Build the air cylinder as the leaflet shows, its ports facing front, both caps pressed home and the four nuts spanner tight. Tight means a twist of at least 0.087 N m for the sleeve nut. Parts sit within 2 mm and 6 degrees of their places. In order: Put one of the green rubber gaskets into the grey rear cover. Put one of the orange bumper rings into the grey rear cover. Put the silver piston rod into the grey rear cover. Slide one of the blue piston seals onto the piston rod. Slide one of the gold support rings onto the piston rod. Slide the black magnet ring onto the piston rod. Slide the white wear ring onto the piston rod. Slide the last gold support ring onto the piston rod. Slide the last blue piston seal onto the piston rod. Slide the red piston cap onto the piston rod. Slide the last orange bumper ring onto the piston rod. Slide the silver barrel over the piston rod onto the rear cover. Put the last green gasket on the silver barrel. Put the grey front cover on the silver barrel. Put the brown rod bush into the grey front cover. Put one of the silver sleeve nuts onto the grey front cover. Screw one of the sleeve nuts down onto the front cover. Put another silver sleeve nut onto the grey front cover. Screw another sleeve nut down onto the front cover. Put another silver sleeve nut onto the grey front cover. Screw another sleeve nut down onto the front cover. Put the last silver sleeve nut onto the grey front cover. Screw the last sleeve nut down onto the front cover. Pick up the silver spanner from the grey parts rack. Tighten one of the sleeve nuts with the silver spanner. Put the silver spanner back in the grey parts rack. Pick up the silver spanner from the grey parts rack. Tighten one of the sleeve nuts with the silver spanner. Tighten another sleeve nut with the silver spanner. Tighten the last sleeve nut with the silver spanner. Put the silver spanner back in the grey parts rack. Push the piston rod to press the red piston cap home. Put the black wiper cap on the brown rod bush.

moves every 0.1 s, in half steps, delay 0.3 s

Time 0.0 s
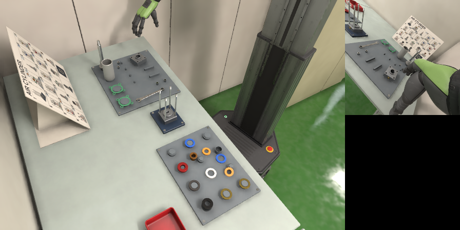C551 R475691533500600500428500431096t515488623i521606624m504606625r487607622e521585584

hold
Rm500498500
Ri498500500m500481499r500489501
Ri496500500m500456485r500458494
Ri495500500m502446462r502437467
Rm502460457r503451448
Ri498500500m502484470r502480458
Rr501497480
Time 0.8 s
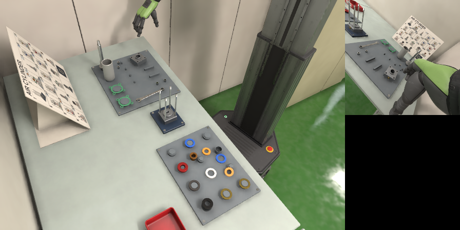C551 R475691533500600500428500431085t515488623i518605624m504571616r487575620e521585584

Rm500499494r500499493
Rt500501500i500499500m500500496r500500495
R494496497499502501500t500503501i500497501m500500497
R483490495496502504500t500510503i500490503m500500497r500500498
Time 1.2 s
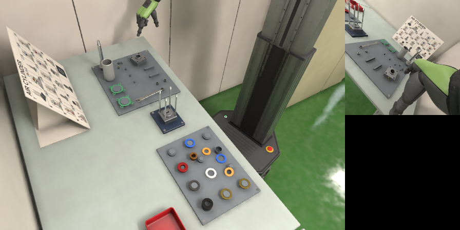C551 R475691533500600500428500431072t515488623i515605624m506544577r490540569e521585584

R467482492493506507500i500492502
R456476490491508510500t500502500i500499500m501500500
R444468487488510513500t500499500i500502500m500500501
R440464486487512515500t500506501i500497500m500500499r500501499
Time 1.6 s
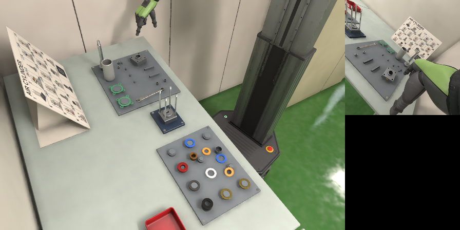C551 R471689532497600497426496433059t515496625i515597626m506544573r490540566e522586585

R437460486485512516500t500501500i500503499m500500501r500501500
R438458485484512515500t500513502i500491502m500500499r500501499
R438458485484514515500t500497499i500502499m500500501r500500501
R440456486482514517500t500497498i500500498
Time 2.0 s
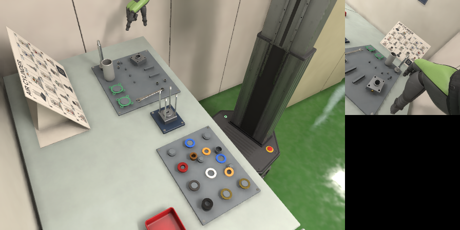C551 R458682529487598489422483440055t515499626i516594627m506544573r490540565e523590586

R440456489481512515500i500505498
R441454488482512514500t500500499
R444456487482512514500t500503500i500498500
R447456487482512514500t500509501i500491501m500500499r500500499
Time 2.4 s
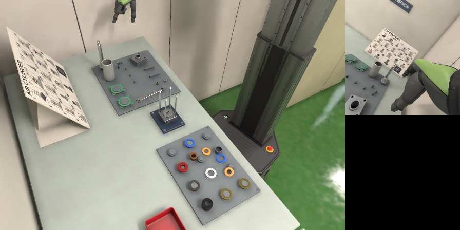C551 R447673526476595480420469449055t515499625i515593627m506543574r490540566e525594586

R457464491485510511500t500519501i500480501m500500497r500500497
R470474495488508508500t500502499i500498499m500500501r500500501
R483484495492504506500t500501499i500500499m500500501r500500501
Rt500492499i500508499m500500502r500500502
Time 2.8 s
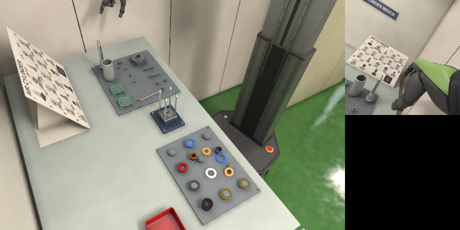C551 R434663524465589470419455461042t515508625i515586627m506544573r490541565e525600584

R499498499
R500500500500502500500
hold
hold
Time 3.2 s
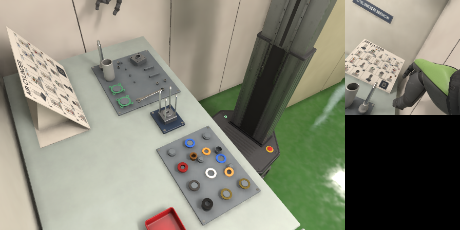C551 R432661523463587467420452464046t515505624i515589626m506543574r490540566e525602584

hold
B505500500
B518500500
B534500500
B546500500
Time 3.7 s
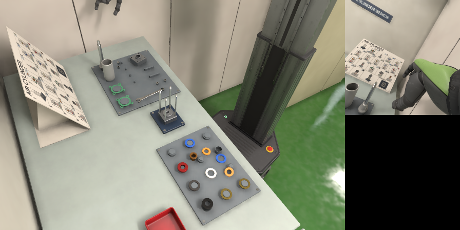C551 R432661523463587468419452465048t515504624i515590626m506543574r490540566e525602583

B551500500
B548500500
B537500500
B521500500
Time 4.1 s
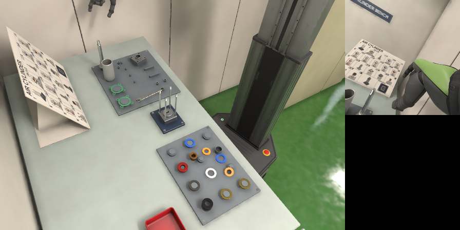C551 R424661515462587467420452465048t515504624i515590626m506543574r490540566e517602575

hold
hold
hold
hold
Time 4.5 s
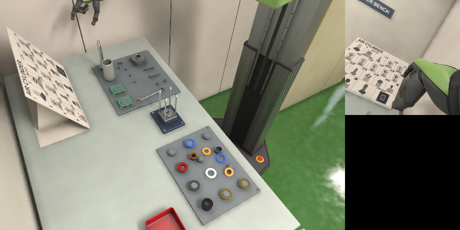C551 R411662503463587468419453465048t515504624i515590626m506543574r490540566e505602564

hold
B500500501
B500500510
B500500525
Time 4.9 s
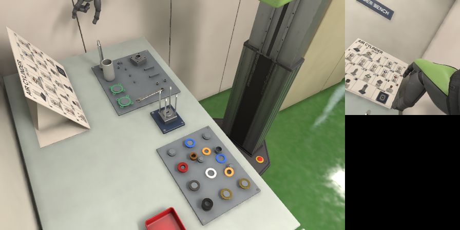C551 R412661504462587468419452465048t515504624i515590626m506543574r490540566e505602564

R503498497 B500500542
B500500556
B500500566
R501500496 B500500572
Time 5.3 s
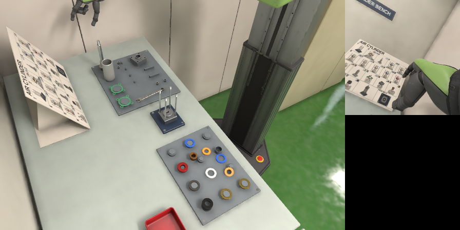C551 R411661496464587466421452461048t515504624i515590626m506543574r490540566e500602558

B500500572
B500500569
B500500560
B500500549
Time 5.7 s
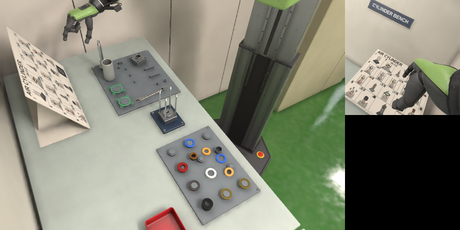C551 R413661458471587460430452447048t515504624i515590626m506543574r490540566e488602536

R499500501 B500500534
B500500518
R499500504
R499500504
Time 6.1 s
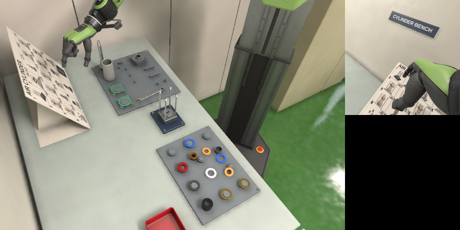C551 R420661427478587456440452436048t515504624i515590626m506543574r490540566e482602519

hold
hold
hold
R504502501503498503500
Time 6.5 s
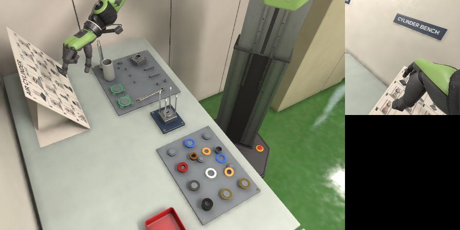C551 R421661424479587455441452435048t515504624i515590626m506543574r490540566e481603518

R507506504506494505500
R512510505509490508500
R516512506512486511500
R519514509515484511500
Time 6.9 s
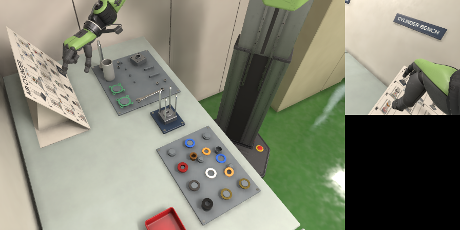C551 R421662425479587456442453434048t515504624i515590626m506543574r490540566e481602518

R520516510516482512500
R522516509515482513500
R522516509515482513500
R522516509515482513500
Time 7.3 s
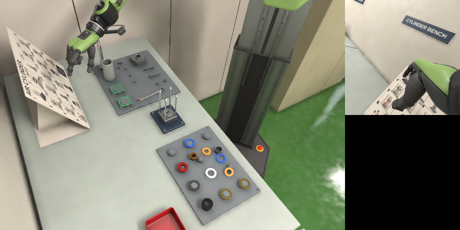C551 R424664426477589461451455426048t515504624i515590626m506543574r490540566e481601519

R522516509513480512500
R522516512513480512500
R522514512515480511500
R522514512513480512500
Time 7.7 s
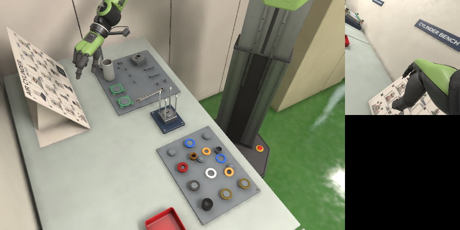C551 R428668429472591468468460414048t515504624i515590626m506543574r490540566e481599520

R523516510513480512500t500502500i500499500
R525518511513480512500t500501500
R523516510513480512500
R522514512513478512500
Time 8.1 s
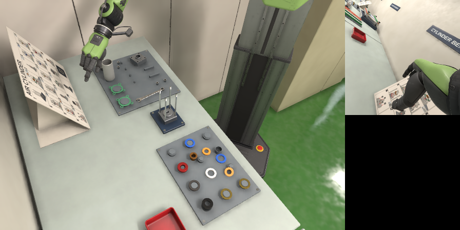C551 R432671431469591472482466408048t515504624i515590626m506543574r490540566e480596520

R522514512512478511500
R523516513512478511500
R526516513512478511500
R525514511512478511500
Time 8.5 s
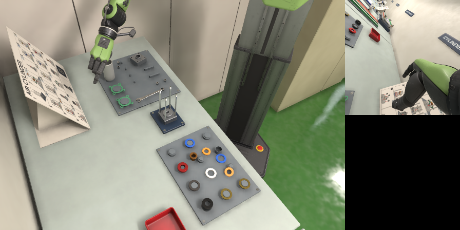C551 R437675433464590476501475403047t516505624i515589625m506543574r490540566e480594520

R525514511510478509500
R523514513510478509500
R525516514510478509500
R526514513509476511500
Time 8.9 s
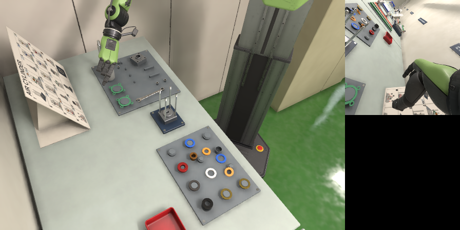C551 R442678436461589477517483403047t516505624i515589625m506543574r490540566e479592520

R526514513509476511500
R525512511509478508500
R525512511507480507500
R519508509506484505500
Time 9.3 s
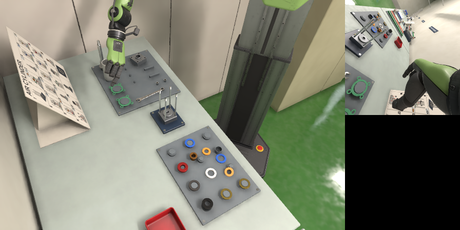C551 R447681439458588477536492407047t516505624i515589625m506543574r490540566e479590519

R513506506504488504500
R506502503
hold
hold
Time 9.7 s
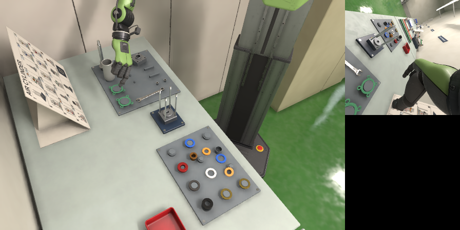C551 R451683441457587475547498412047t516505624i515589625m506543574r490540566e478589519

R500504500
R500516500e500516500
R500532500e500532500
R500546500e502546504
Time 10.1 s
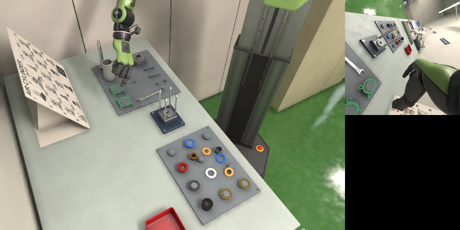C551 R452684441456587475549500413047t516505624i515589625m506543574r490540566e478588519

R500556500e505554507
R500556497e505554507
R500554497e502552504
R500552494e501548501
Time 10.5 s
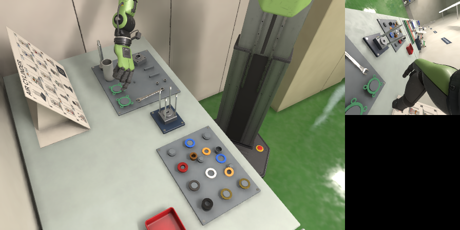C551 R452693442456586475549500413047t516505624i515589625m506543574r490540566e478597519

R498552496e500546500
R497542495e497538495
R498526496e494524492
hold
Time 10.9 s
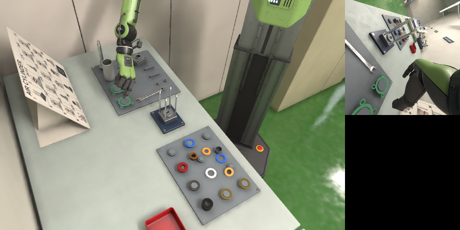C551 R452702442456586475549499413047t516505624i515589625m506543574r490540566e479605520

hold
hold
hold
hold
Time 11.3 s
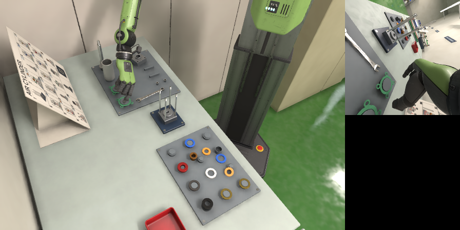C551 R452706441457587475549500413047t516505624i515589625m506543574r490540566e478611518

R512512508
R523520513
R519516512
hold
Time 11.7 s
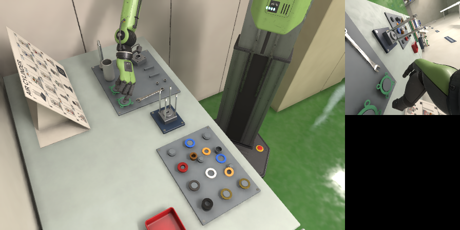C551 R453707442457587475549500413047t516505624i515589625m506543574r490540566e478611519

hold
hold
R501504499
R501518499e499518499
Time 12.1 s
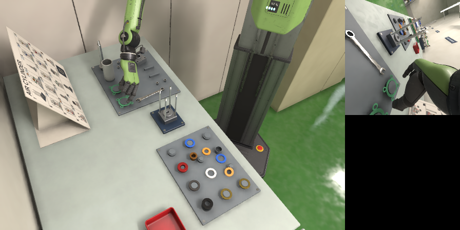C551 R455709443456586475549500413047t516505624i515589625m506543574r490540566e480613521

R500534500e499534499
R500542500e499542499
R499536499e499536499
R501522499e499522499
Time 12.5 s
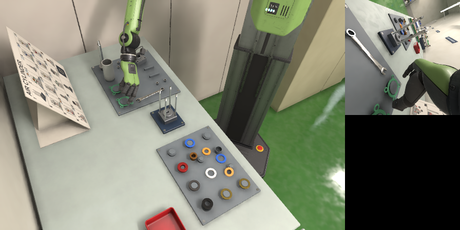C551 R455711443457587475549500413047t516505624i515589625m506543574r490540566e480614521

hold
hold
hold
R500500500
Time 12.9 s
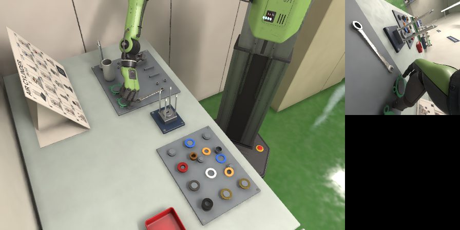C551 R455718443457587475549500413047t516505624i515589625m506543574r490540566e479622521

Rt500501500
Rt500505500i500495500
hold
Rt500505500i500495500
Rt500504500i500495500
Rt500504500i500495500
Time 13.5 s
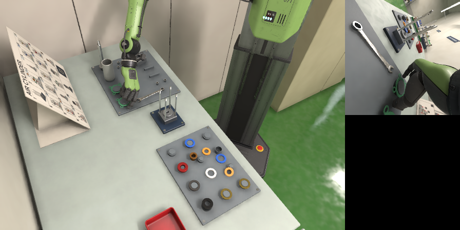C551 R455718443457587475549500413042t515507624i515586626m506543574r490540566e480622521

Rt499504500i499495500
Rt500503500i500495500
Rt500503500i500501500
Rt500501500i500498500
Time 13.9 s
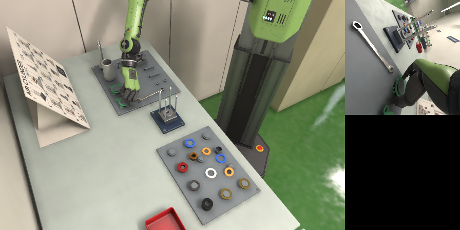C551 R455718443457587475549500413034t515512624i515580626m506543574r490540566e480622521

Rt500505499i500493499m500500498r500500498
Rt500506499i500491499m500500497r500500497
Rt500507499i501491499m500500497r500500497
Rm500500497r500500497
Rm500500497r500500497
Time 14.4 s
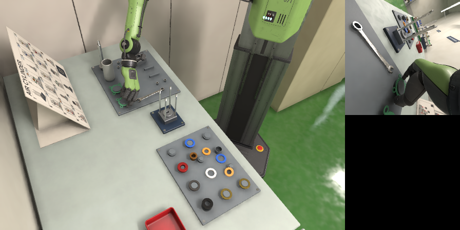C551 R455718443457587475549500413032t515514624i515579625m506544574r490540566e480622521

Rm500500497r500500497
Rm500500497r500500497
hold
R499494501m500500497r500501498
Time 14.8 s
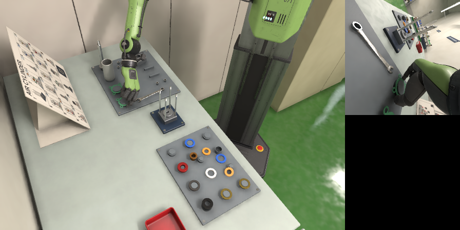C551 R455718443457587475549500413031t515515624i515578625m506544570r490541562e480622521

R499480501e500480500
R500464500e500464500
R503456500t500506500i500494500m500501499r500501499e499456499
R503458500t500505500i500495500e500458500
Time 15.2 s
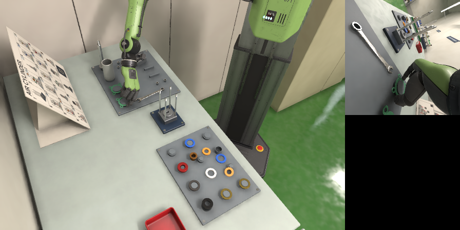C551 R455716443457587475549500413027t515517624i515574625m506544565r490541558e479620521

R501470501t500505500i500495500e500470500
Rt500502501m500499510r500498509
Rt500502501i499498501
Rt500503501i500498501
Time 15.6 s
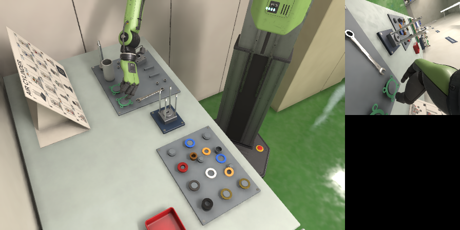C551 R455708443456587475549500413016t515524624i516567625m506545564r490542557e479612521

Rt500504500i500496500
Rt500505500i501494500
Rt500505500i500494500
Rt500505500i500495500
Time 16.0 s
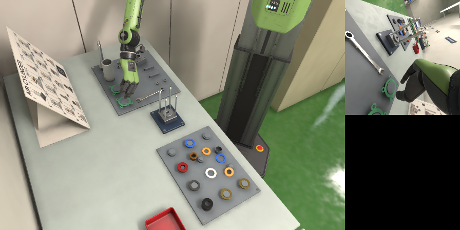C551 R455708443457587475549500413012t515527625i515565626m506543574r490540566e480612521

Rt499505500i500494500
Rt499495500i499508500
R500500500t500485500i499518500
R499500501501500501500t500497500i499505500
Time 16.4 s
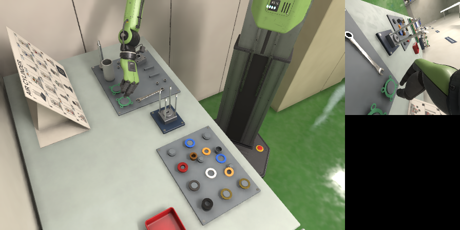C551 R455708443457587475549500413003t515533625i516558626m506543574r490540566e480612521

Rt500494500i500506500
Rt500489499i500511499
Rt500481499i500519499
Rt500485500
